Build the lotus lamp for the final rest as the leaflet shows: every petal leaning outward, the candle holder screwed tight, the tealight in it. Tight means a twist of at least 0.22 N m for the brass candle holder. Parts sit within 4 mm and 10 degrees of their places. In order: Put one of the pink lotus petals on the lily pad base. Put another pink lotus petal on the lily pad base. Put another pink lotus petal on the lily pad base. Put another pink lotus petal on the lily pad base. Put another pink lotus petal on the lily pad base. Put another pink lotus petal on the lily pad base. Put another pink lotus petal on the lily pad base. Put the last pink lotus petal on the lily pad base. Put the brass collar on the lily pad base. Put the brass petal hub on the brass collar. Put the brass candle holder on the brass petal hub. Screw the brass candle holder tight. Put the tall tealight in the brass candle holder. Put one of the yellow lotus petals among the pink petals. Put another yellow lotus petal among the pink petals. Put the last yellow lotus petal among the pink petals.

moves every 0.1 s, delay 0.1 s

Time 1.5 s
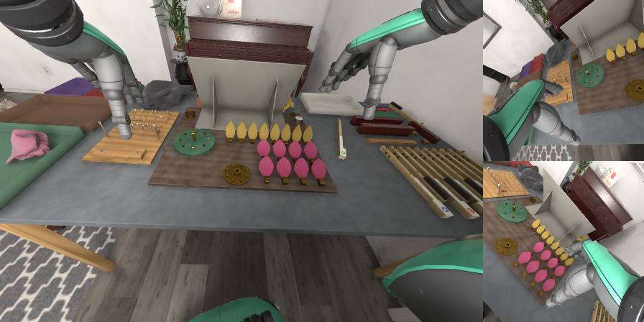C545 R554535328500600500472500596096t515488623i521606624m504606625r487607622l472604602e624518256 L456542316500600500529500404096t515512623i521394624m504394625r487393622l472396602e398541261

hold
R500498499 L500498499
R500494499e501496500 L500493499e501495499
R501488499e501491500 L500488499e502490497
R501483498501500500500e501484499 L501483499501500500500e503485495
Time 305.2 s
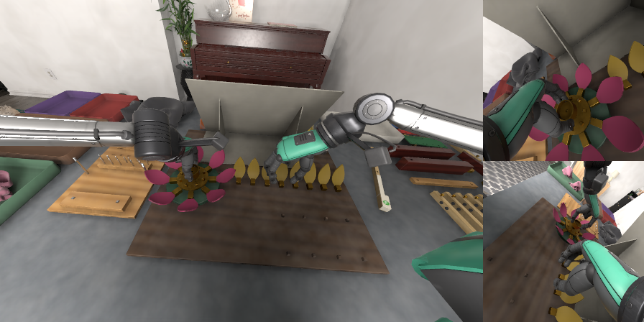C545 R533583316500600500401500513033t515523625i524571626m506571625r490540566l479540559e624536265 L471592328499600501503501400038t516481624i523428625m506428625r490457556l478458551e401520261

L498501500500528499500e488503488
L498501500499528500500t499479495
L498501500499528500500
L499501500500528500500
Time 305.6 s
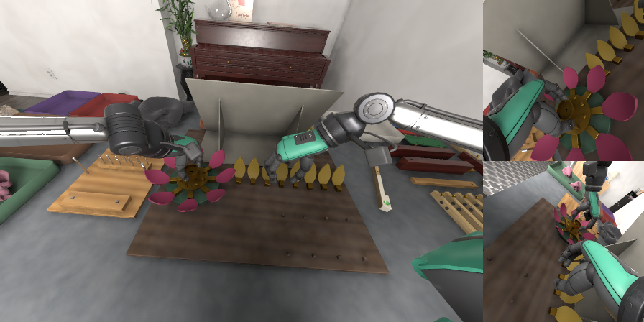C545 R533583316500600500401500513033t515523625i524571626m506571625r490540566l479540559e624536265 L471592328500600500463500407038t516480624i523428625m506427625r490457556l478458551e396521256

L499501500501528500500
L499501501500528500500
L499501501499528500500
L499501501500529499500t498480495
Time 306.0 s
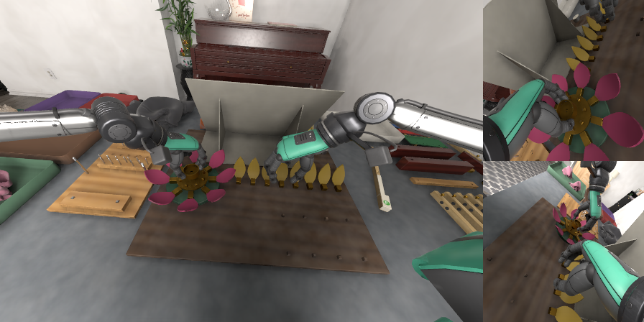C545 R533583316500600501401500513033t515523625i524571626m506571625r490540566l479540559e624536265 L471592328499600500425500434038t516480624i523427625m506427625r490457556l478458551e394528255

L499501501500529499500e504518507
L499501501500528500500e507515510
L500501501500528500500e510514513
L500501501500529500500e513514515
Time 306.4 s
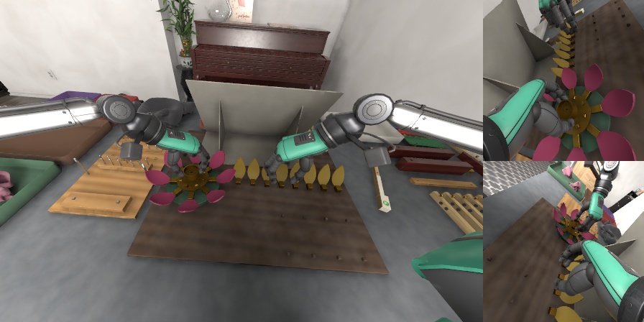C545 R533583316500600500401500513033t515523625i524571626m506571625r490540566l479540559e624536265 L471592328500600501405500470038t516480624i523427625m506427625r490457556l478458551e396535259

L500502501500529500500e515511515
L500502501500528500500e518508516
L500502501499528500500e520507517
L499502501499528500500e522505517
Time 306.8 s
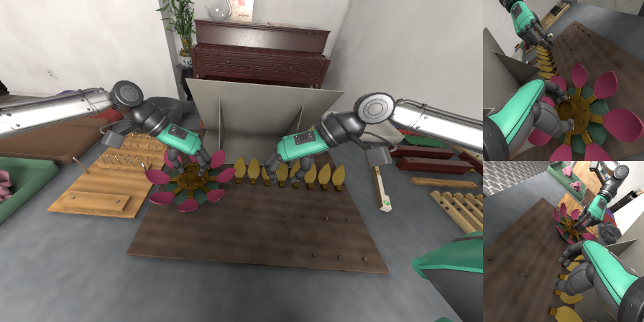C545 R533583316500600500401500513033t515523625i524571626m506571625r490540566l479540559e624536265 L471592328500600501400500507038t515480624i523427625m506427625r490457556l478458551e401538264

L499502501500528500500e523504517
L500501500500528501500t498481496m500510497
L500501500500523501500
L500501501500516500500
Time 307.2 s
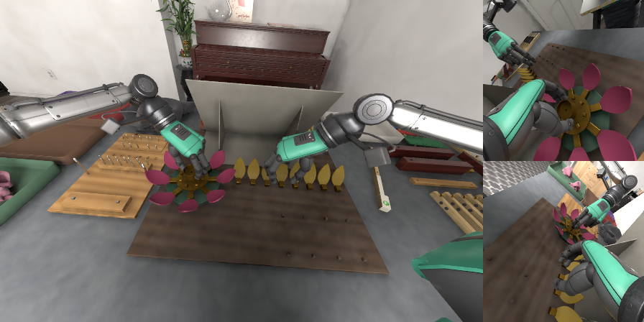C545 R533583316500600500401500513033t515523625i524571626m506571625r490540566l479540559e624536265 L471592328501600500413500550038t514480624i523427625m506427625r490457556l478458551e412540272

L500501501500509500500
hold
hold
Lt500485497i500507499m500508498
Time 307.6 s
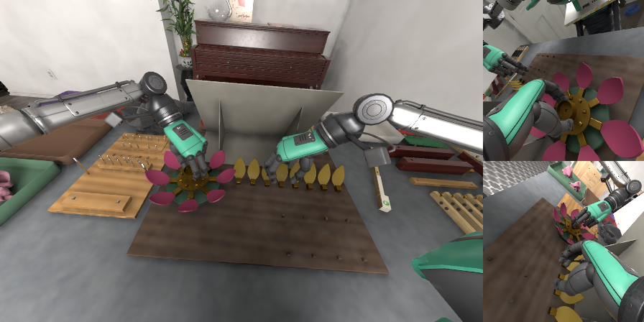C545 R533583316500600500401500513033t515523625i524571626m506571625r490540566l479540559e624536265 L471592328501600500419501559039t514480624i524427625m506426625r490457556l478458551e415540273

Lt500495499i500503499m500503499
Lt500501500i500499500m500499500
Lt500501500i499499500m500499500
L500501500t500502500i499498500m500498500
Lt500502500i500498500m500498500
Lt500506500i500494500m500495500r500501501l500501501
Lt500507500i500493500m500494500r500501502l500500503
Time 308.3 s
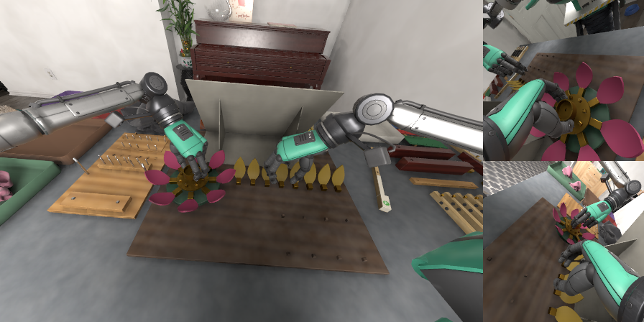C545 R533583316500600500401500513033t515523625i524571626m506571625r490540566l479540559e624536265 L471593328501600500420500559044t514483624i523424625m506423625r490457556l478458551e415540273

Lt500505500i500495500r500502506l500501504
Lr500501504l501503504
Ll501502504
L500499500r500502503l501501504
